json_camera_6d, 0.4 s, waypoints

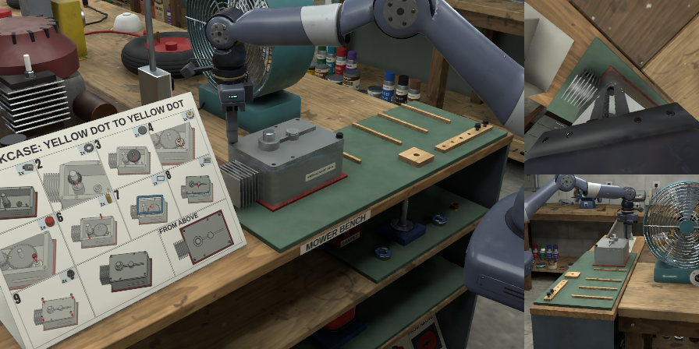R -63 -84 1255, 1 88 48, -14 -48 87, 13. Base. Camera 653, 0 -88 -48
{"arm": {"position": [-0.063, -0.084, 1.255], "rotation": [-0.989, 0.082, -0.119, -0.144, -0.475, 0.868], "gripper": 0.013}, "base": [0.000, 0.000, 0.000]}

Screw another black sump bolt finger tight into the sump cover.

{"arm": {"position": [-0.063, -0.084, 1.256], "rotation": [-0.990, 0.082, -0.119, -0.143, -0.475, 0.868], "gripper": 0.009}, "base": [0.000, 0.000, 0.000]}
